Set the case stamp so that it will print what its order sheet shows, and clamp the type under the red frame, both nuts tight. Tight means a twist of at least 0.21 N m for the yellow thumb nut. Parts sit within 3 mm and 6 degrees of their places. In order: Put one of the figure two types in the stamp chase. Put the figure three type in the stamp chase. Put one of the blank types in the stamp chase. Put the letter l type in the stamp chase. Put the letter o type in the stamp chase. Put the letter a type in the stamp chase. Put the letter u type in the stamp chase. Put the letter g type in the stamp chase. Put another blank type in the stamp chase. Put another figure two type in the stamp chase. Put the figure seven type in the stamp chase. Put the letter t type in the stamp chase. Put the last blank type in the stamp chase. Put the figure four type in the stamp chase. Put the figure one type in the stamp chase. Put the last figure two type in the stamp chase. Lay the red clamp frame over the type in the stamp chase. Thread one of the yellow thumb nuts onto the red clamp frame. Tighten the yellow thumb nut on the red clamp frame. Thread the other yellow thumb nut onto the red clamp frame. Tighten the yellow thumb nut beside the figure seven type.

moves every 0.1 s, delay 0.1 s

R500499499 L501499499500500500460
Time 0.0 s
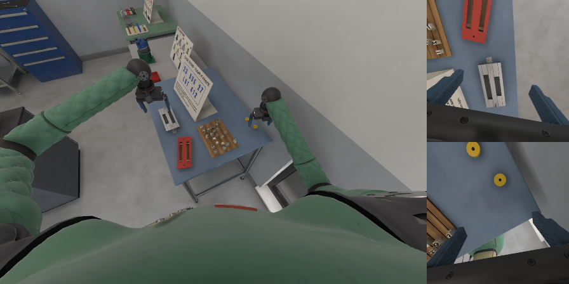C559 R568675383500600500599500510110e620665277 L426641380500600500401500490110e335604294

R499500495500501500500e504497503 L505500499500501500460
R497501489501502500500e513493499 L512503499500503500460
R495504477502504500500e527488491 L525508499500508500460
R493508464503507500500e538482483 L538514498500515500460
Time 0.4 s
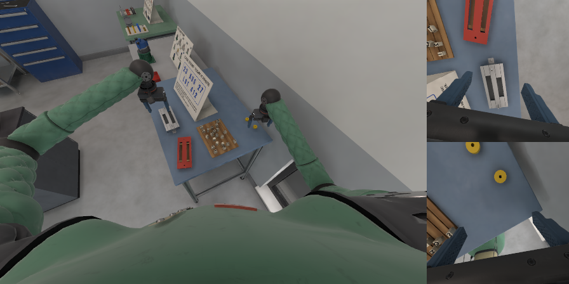C559 R567675381500600501600500508110e623664276 L429642380500600500400500493072e336605295

R494510455504510501500e547476477 L551518498500522500460
R496511451505511501500e550470477 L557521499501525500478
R499499500500500501500 L491494500500495500500
hold
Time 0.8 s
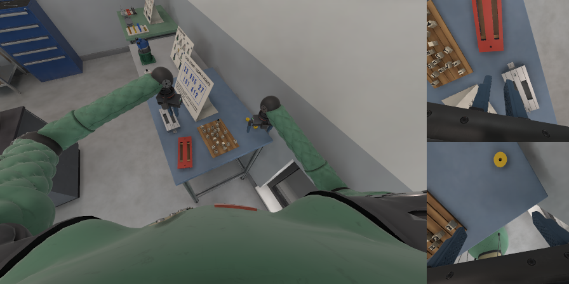C559 R566677373501600503600499503110e634660272 L449650380500600500402500521022e347610305

hold
R498502502 L505499498
hold
R500499500 L500499499
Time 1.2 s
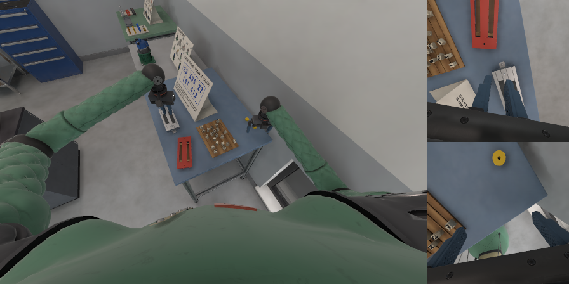C559 R565677373500600503600500503110e633660271 L438646381500600500400500506022e342609301

R501499500
hold
hold
hold
R501499499502502501500e501499501 L502499500
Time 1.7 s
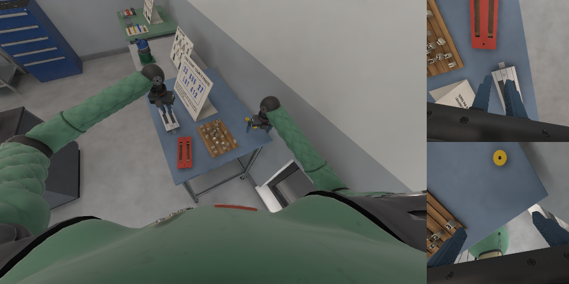C559 R565677373500600503600500503110e633660272 L438646381500600500400500505022e342609301

R500501495510510505500e514495484 L508501500500502500500
R500503487519518508500e516499459 L517505499501506501500
R501499500500500501500 L501496498500499500500
hold
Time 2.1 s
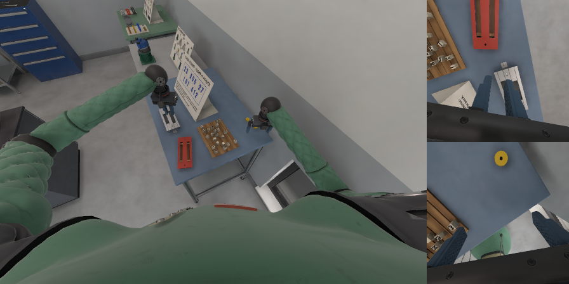C559 R565677372499600505600501501110e635660270 L442647380500600500401500510022e345609302

R501499499 L492495499500497500500
L502500499
hold
Re493503504
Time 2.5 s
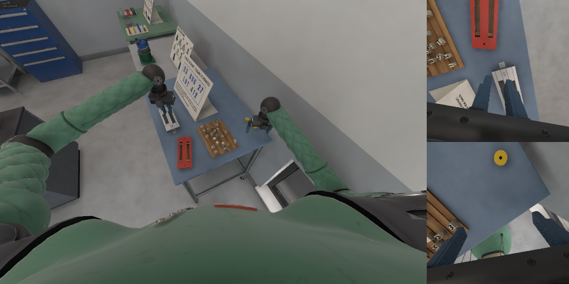C559 R565677373499600505600501501110e634660270 L438646381500600500400500506022e343609301

Re487508502
R500499499e483511500
Re484510500
hold
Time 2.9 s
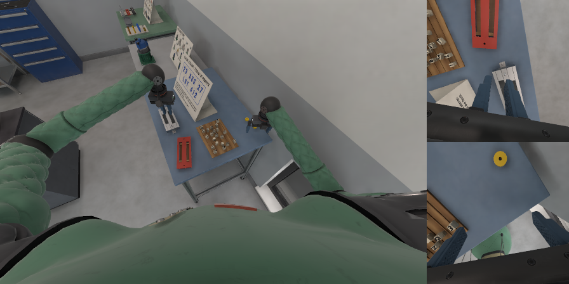C559 R564677373498600504600501501110e629662269 L438646381500600499400500506022e341609300

hold
hold
hold
R499501496513506507500e526488481 L507501499500502500500
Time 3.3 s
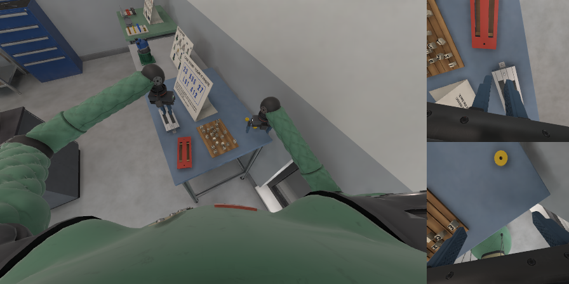C559 R564677373499600505600501501110e628664268 L438646381500600499400500506022e342609301

R497502489525511513500e550476457 L516505499501505500500
R500505474522513511500e542480446 L532510498501512501500
R503510462513511506500 L544515498501519501500
R501500501500500502500 L501495499500498500500 B500500500
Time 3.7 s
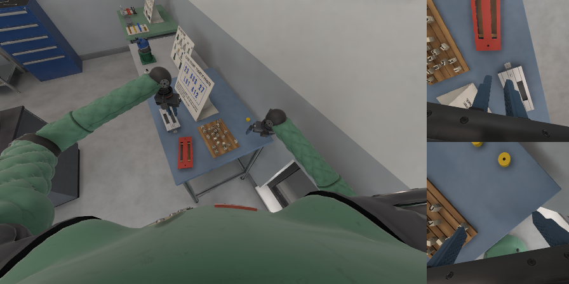C559 R565677369490596527599512492110e644657255 L448650381500600500402500517022e348611304

R501503500500500501500
hold
R498502502
hold
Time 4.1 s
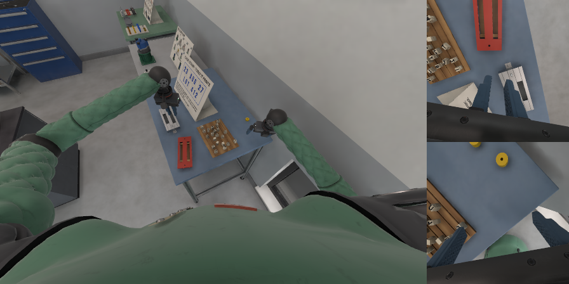C559 R564678369489596527599513492110e643657255 L444648381501600500401501512022e347611304

hold
L500499499
R500499500
hold
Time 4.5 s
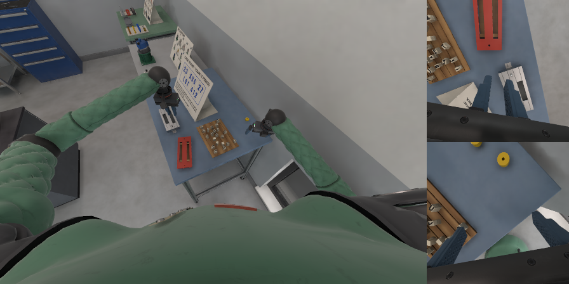C559 R563678369489596527599513492110e641658256 L443648381501600500401500512022e346611304

hold
hold
hold
hold
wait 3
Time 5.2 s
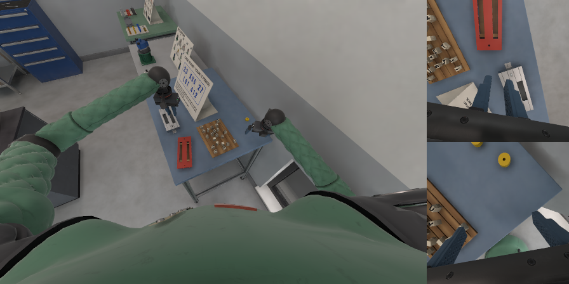C559 R562678369489596527599513492110e640658256 L443648381500600500401500512022e345611304

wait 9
R504498498 L501498499
R505497497
hold
R502499498
hold
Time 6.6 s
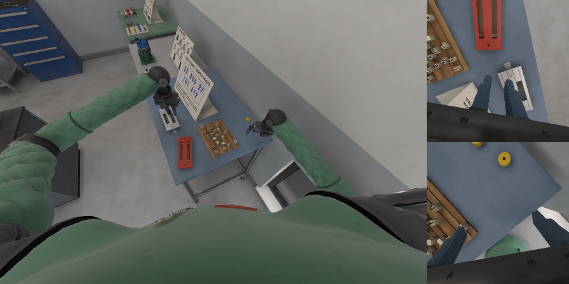C559 R563678368489596527599514493110e642658255 L444648381501600500401501512022e346611303

hold
R501499499 L502499499
hold
hold
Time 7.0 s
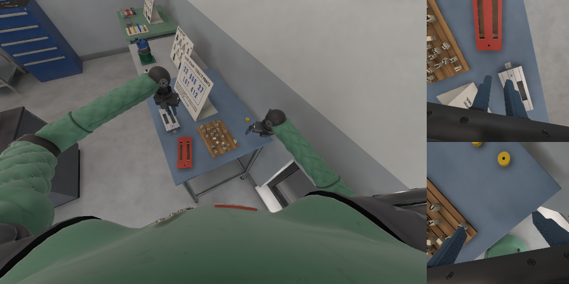C559 R563678368489596527599513493110e642658255 L444648381501600500401500512022e346611303

hold
B498505500
B494516501
B490527500
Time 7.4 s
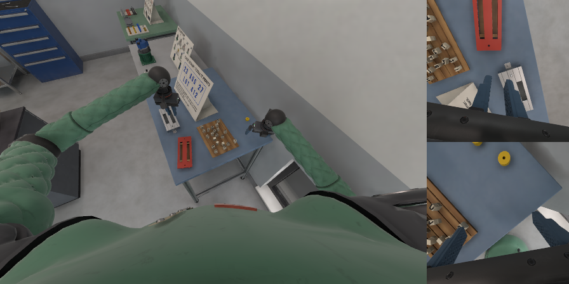C559 R562678368489596527599514492110e640658255 L443648381500600500401500512022e345611303

B488531500
B490527500
B494516500
B497508492
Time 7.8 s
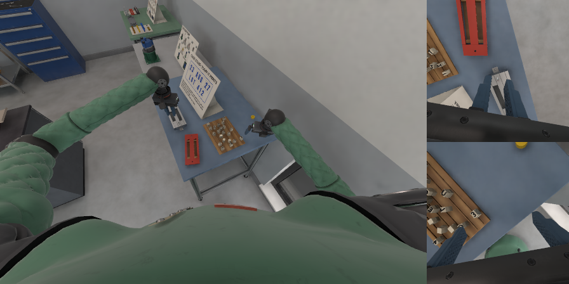C559 R562677368489596527599513493110e643658257 L443648381501600500401501512022e347611304

B496509477
B494515460
B492521446
B491525436
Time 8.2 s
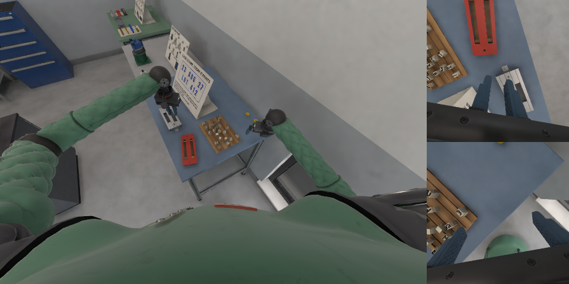C559 R562679368489596526599514492110e639657256 L443648380500600500401500512022e343611300

B490528429
B489529429
B490527431
B491524437
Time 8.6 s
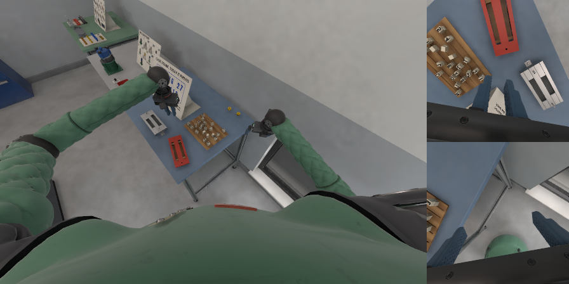C559 R562677369489596527599513493110e641658260 L443648381501600500401501512022e344611301

B493520448
B495514463
B497507481
hold
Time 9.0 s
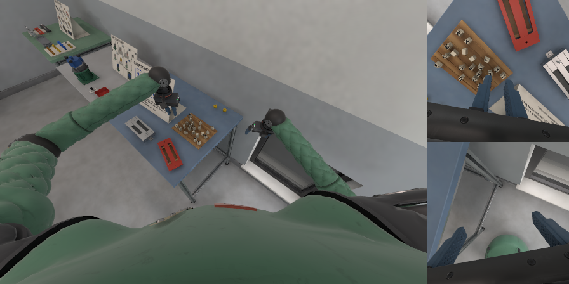C559 R562678369489596527599514493110e640658256 L443648381500600500401500512022e345611302

hold
hold
hold
hold
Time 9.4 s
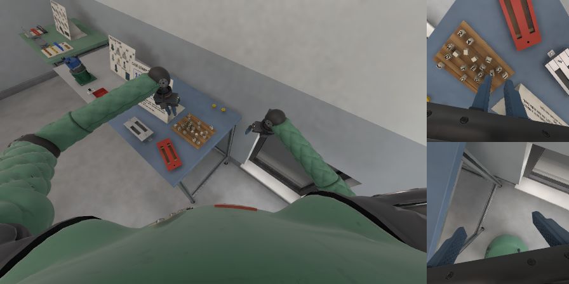C559 R562678368489596527599514493110e640658255 L443648381500600500401500512022e345611303

hold
L502503501500502500500
L506510504500505500500
L513520509500510500500
